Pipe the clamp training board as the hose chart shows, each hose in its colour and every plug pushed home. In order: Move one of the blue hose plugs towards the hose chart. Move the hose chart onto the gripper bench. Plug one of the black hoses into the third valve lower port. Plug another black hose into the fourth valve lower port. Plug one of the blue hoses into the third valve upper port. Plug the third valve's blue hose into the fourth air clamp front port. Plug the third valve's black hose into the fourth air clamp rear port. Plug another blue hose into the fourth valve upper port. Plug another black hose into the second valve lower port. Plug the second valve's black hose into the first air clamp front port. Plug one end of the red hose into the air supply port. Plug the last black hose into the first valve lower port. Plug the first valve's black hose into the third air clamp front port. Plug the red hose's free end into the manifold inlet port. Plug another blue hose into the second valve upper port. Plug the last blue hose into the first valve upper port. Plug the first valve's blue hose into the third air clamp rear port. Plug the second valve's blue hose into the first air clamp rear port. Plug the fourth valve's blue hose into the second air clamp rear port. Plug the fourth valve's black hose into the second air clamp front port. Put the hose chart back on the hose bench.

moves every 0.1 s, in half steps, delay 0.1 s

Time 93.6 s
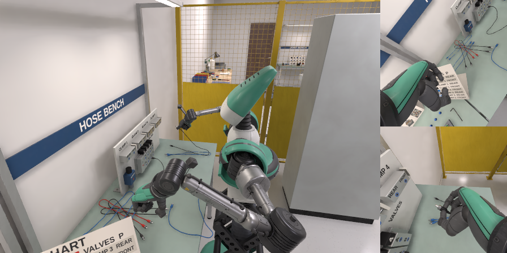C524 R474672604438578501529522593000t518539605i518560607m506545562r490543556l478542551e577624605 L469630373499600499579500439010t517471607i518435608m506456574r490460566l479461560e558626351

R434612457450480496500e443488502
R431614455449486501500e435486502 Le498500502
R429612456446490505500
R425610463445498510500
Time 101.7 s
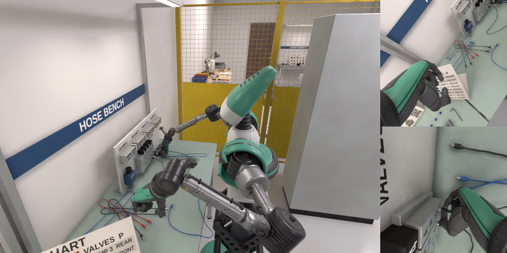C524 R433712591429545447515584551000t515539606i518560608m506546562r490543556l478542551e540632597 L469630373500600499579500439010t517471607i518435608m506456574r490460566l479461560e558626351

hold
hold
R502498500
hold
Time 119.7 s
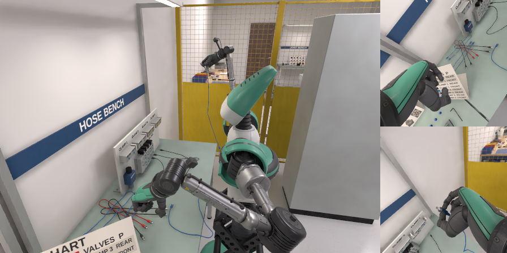C524 R517556639425565489485500599000t519535606i519556608m507545562r490543556l477542550e570606602 L470630373499600499579500439010t517471607i518435608m506456574r490460566l479461560e558626351

R402506500
R408538501t502520487
R416560497
R434578496
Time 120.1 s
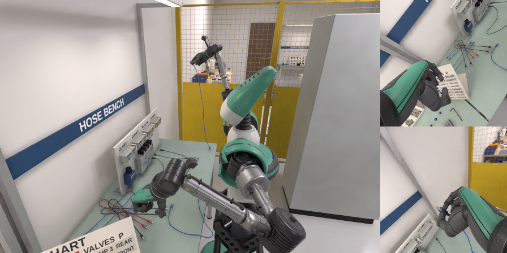C524 R497559639425565490486499599000t520536606i519556608m507545562r490543556l477542550e567607603 L469630373500600499579500439010t517471607i518435608m506456574r490460566l479461560e558626351

R449588492
R467596487
R476602483498500500500
R481602477493500495500
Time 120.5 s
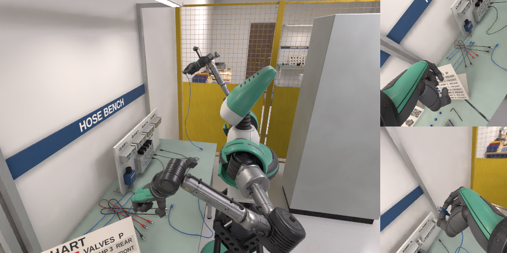C524 R487577637424565490486499599000t520536606i519556608m507545562r490543556l477542550e577617604 L469630373500600499579500439010t517471607i518435608m506456574r490460566l479461560e558626351

R482598471486502491500
R478596464481504490500
R475596458481506488500
R472592457483506487500t501518489i504483488
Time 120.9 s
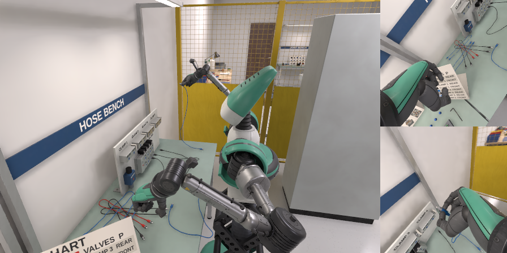C524 R483598630427567486489509599000t520536606i519556608m507545562r490543556l477542550e584620604 L470630373499600499579500439010t517471607i518435608m506456574r490460566l479461560e558626351

R470590457485506489500t501519488i504482487
R470590457488506490500t501520487i504481486
R470594455490506490500t501516490i504484489r500501499
R470592453492506490500t500512493i502488492l501501500
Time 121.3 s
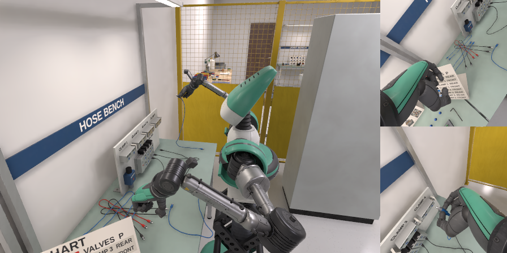C524 R477617621432571482495519598000t520536606i519556608m507545562r490543556l477542550e585621604 L470630373499600499579500439010t517471607i518435608m506456574r490460566l479461560e558626351

R470590453492504490500t500509495i502491494
R470590453492506491500
R467590452492506491500i500490494
R468588454494506491500
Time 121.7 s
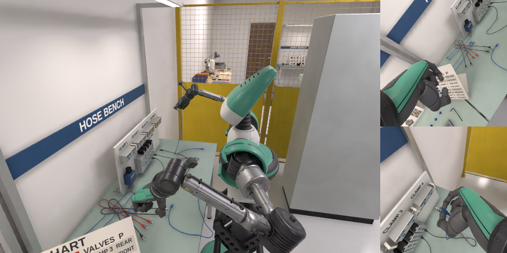C524 R471636612436574481501525597000t519535606i520556608m507545562r490544555l478542550e581622604 L470630373499600499579500439010t517471607i518435608m506456574r490460566l479461560e558626351

R466586454494506491500
R466586454494508491500
R466588454496508491500e450510505
R464586455498506492500e447510501
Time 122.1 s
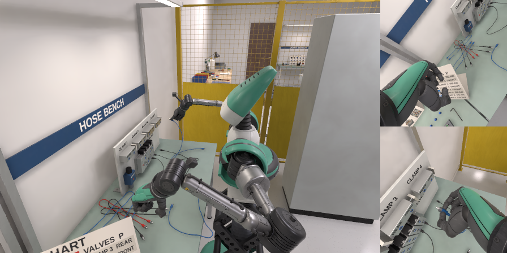C524 R464654602440577481507529595000t519535606i519556608m507545562r490544555l478542550e572624605 L470630373499600499579500439010t517471607i518435608m506456574r490460566l479461560e558626351

R462586455498506492500e442512498
R462590457496508493500e438516495
R462590457496508493500
R460588457498508492500t501511494i503489493r500499500l500499501
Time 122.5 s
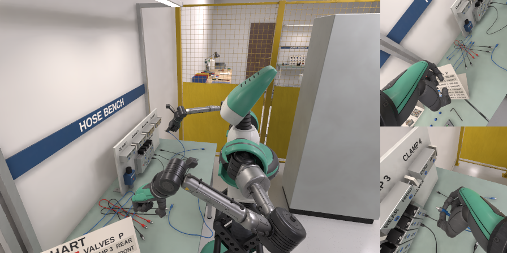C524 R456672593443580482513530594000t519535606i519556608m507545562r490544555l478542550e560627604 L470630373499600499579500439010t517471607i518435608m506456574r490460566l479461560e558626351

R458586456500508492500t501513493i503487492
R452586455500510492500t501515491i503485490
R448582456500510492500t501517490i504483488
R449570464502510491500t501519489i504482487
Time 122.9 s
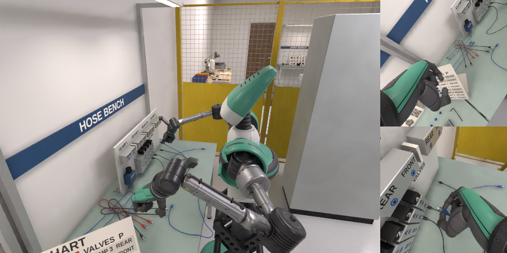C524 R447690584447584485521530593000t519535606i519556608m507545562r490543556l478541551e543634598 L470630373499600499579500439010t517471607i518435608m506456574r490460566l479461560e558626351

R453556473503508493500t502520488i504481486
R462538486503506495500
R470526494
R484512499
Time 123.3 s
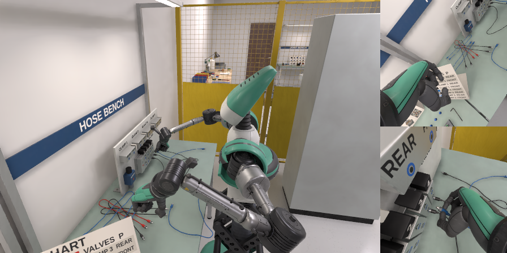C524 R438701580451586489527527592000t519536606i519556608m507545562r490543556l478541551e532638592 L469630373499600499579500439010t517471607i518435608m506456574r490460566l479461560e558626351

Rt501516491i504484489r500501500l501501500
Rt500511494i502488492m500500499r500501499l500501499
Rt500509496i502490494
Rm499500500
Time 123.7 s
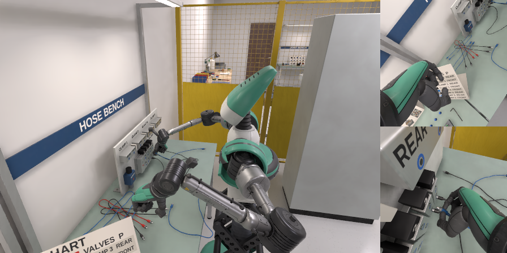C524 R437702580450586489527527592000t519535606i520556608m507545562r490544555l478542550e531638591 L470630373499600499579500439010t517471607i518435608m506456574r490460566l479461560e558626351

Rm500500501l501500501
hold
hold
hold
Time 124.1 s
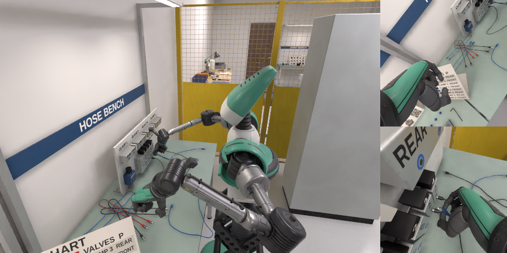C524 R437702580450586489527527592001t518535607i519556608m507545562r490544555l478542551e531638591 L470630373499600499579500439010t517471607i518435608m506456574r490460566l479461560e558626351

R495498503
R489498506
R485496507498500502500
R487496507
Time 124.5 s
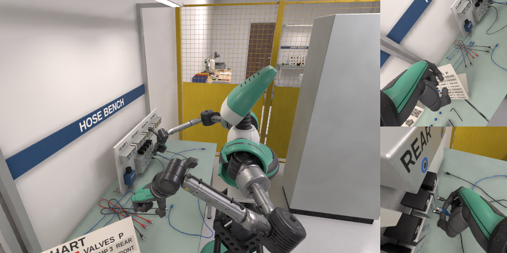C524 R435702581450586489527527592001t518535607i519556608m507545562r490544555l478542551e531638591 L470630373499600499579500439010t517471607i518435608m506456574r490460566l479461560e558626351

R491498506
R493498504
R494498501
R492498502
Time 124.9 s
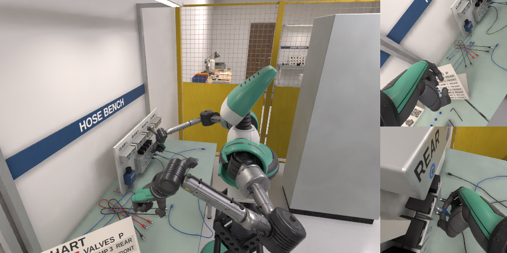C524 R433702581450586489527528592001t518535606i519556608m507545562r490544555l478542551e530638590 L470630373499600499579500439010t517471607i518435608m506456574r490460566l479461560e558626351

R493496504t501511494i503488493r500499501
R491492504t501513492i503486491
R491490504t502515491i503485489
R489490504t503517490i504483488
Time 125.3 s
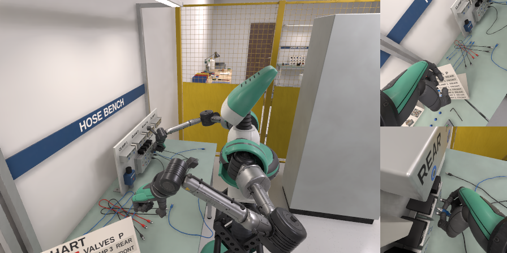C524 R433701582450586489527528592000t517535606i519556608m507545562r490543556l478542551e529638590 L470630373499600499579500439010t517471607i518435608m506456574r490460566l479461560e558626351

Rt503519488i504481486
Rt504520488i504480485
R490494502
hold
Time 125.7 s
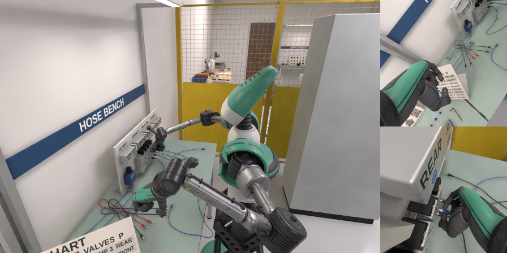C524 R433701582450586489527528592000t516536606i519556608m507545562r490543556l478542551e529638590 L470630373499600499579500439010t517471607i518435608m506456574r490460566l479461560e558626351

hold
R496496501
R504496499
R510496498
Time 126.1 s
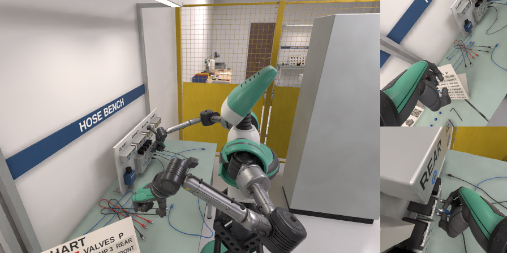C524 R433700582449585489527528592000t516536606i519556608m507545562r490543556l478542551e530638590 L470630373499600499579500439010t517471607i518435608m506456574r490460566l479461560e558626351

R514498497t505518489i504482487
R512500498t504514492i503486490r500501499l500500499
Rt503509495i502490493m500500499
Ri502491494
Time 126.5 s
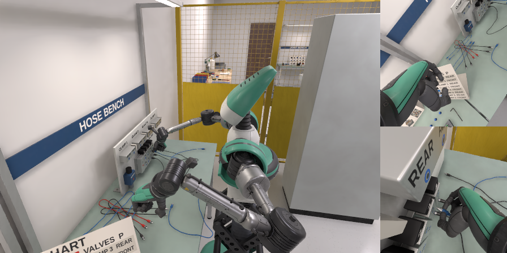C524 R435700581449586489527528592000t518535606i519556608m507545562r490544555l478542550e531638591 L470630373499600499579500439010t517471607i518435608m506456574r490460566l479461560e558626351

hold
Rm500500501
hold
hold
R497502497500498500500
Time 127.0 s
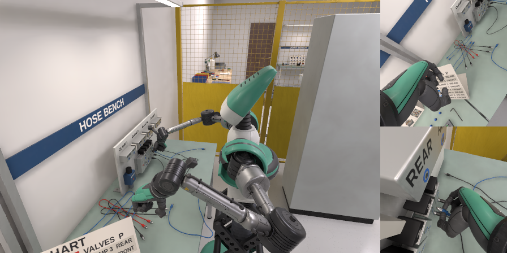C524 R435700582450586489527528592001t518535606i519556608m507545562r490544555l478542550e531638591 L470630373499600499579500439010t517471607i518435608m506456574r490460566l479461560e558626351

R494506493
R494508491
R494508493
R495506495
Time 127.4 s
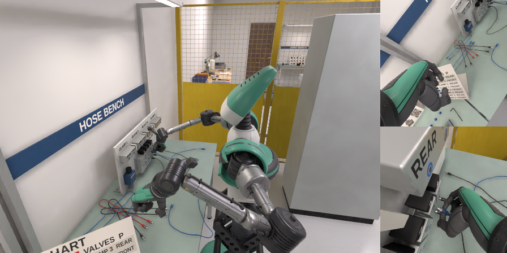C524 R434702580450586488526528592001t518535606i519556608m507545563r490544555l478542550e530638590 L470630373499600499579500439010t517471607i518435608m506456574r490460566l479461560e558626351

R496502499
R494498501
R494498501
R495496503
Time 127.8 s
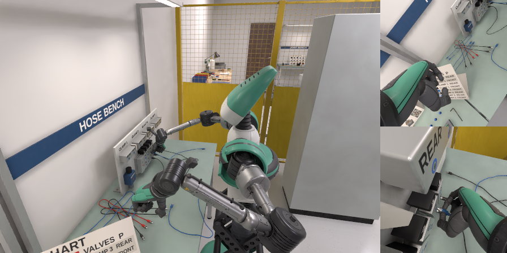C524 R433702580450586488526528592001t519535606i519556608m507545563r490544555l478542550e529638590 L470630373499600499579500439010t517471607i518435608m506456574r490460566l479461560e558626351

R497492505
R497490507
R497490507t501512494i502489493r500500501l501500501
R497492507t502514493i503487491
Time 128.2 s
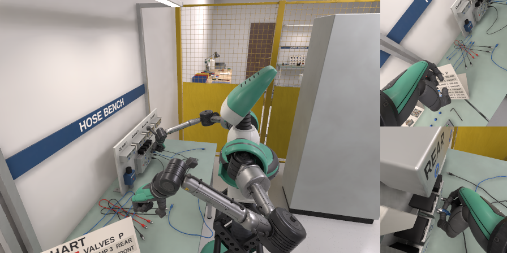C524 R433701581450586488526528592001t518535606i519556608m507545563r490544555l478542550e529638590 L470630373499600499579500439010t517471607i518435608m506456574r490460566l479461560e558626351

R497492505t503516492i503485490
R497492505502500500500t504518490i503483488
Rt504520488i504482486
Rt504520487i504481485
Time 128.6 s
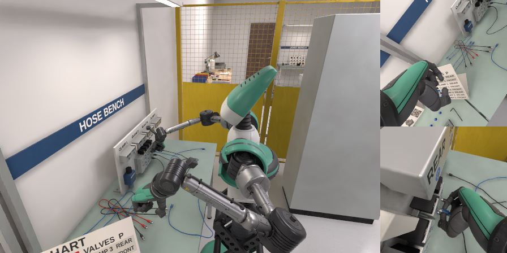C524 R433700581450586489526527593001t517535606i518556608m507545563r490544556l478542551e529638590 L470630373499600499579500439010t517471607i518435608m506456574r490460566l479461560e558626351

hold
hold
hold
R491496504
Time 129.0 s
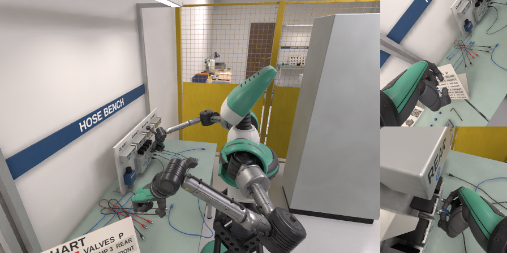C524 R433700581450586489526527593001t517535606i519556608m507545563r490544556l478542551e529638590 L470630373499600499579500439010t517471607i518435608m506456574r490460566l479461560e558626351

R487496505
hold
hold
hold
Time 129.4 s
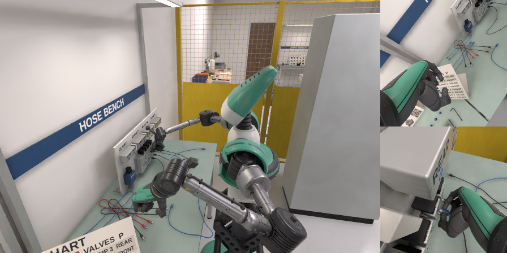C524 R432700581450586489526527593000t516535606i519556608m507545563r490544556l478542551e528638589 L470630373499600499579500439010t517471607i518435608m506456574r490460566l479461560e558626351

hold
R489496506
R485496507
R483496508
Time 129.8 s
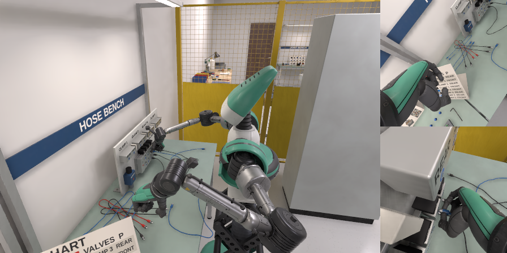C524 R431700581450586489526527593000t516535606i519556608m507545563r490544556l478542551e528638589 L470630373499600499579500439010t517471607i518435608m506456574r490460566l479461560e558626351

R483496506
R483496506
R481494506t506520488i504480485
hold
